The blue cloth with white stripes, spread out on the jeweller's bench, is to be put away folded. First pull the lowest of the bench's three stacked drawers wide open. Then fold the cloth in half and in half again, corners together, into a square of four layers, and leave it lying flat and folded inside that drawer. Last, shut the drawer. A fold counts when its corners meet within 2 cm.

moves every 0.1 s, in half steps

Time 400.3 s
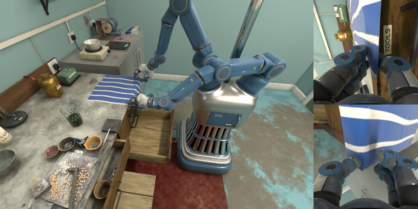C544 R476642470436577510424436511023t500480616i515525618m485525618e532528447 L469644407410528533526596490000t500516615i515496617m485496618e582594409

R503504492t500506500i500494500m500494500 Lt500491496i500507496m500507496
R504504495i500495500m500495500
R502504494t500505500i500495500m500495500 Lt500496498i500504498m500504498
R502504494t500505500i500494500m500494500 Lt500498499i499502499m500502499
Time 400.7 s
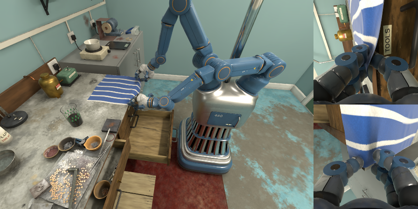C544 R477643470436577510424436511012t500486616i515520618m485520618e532528447 L469644407410528533526596490000t500513615i516498617m484498617e582594409

R503504492t500506500i500494500m500494500
Rt500505500i500494500m500494500
Rt500504500i500493502m500493502
R499502494i500492502m500493502
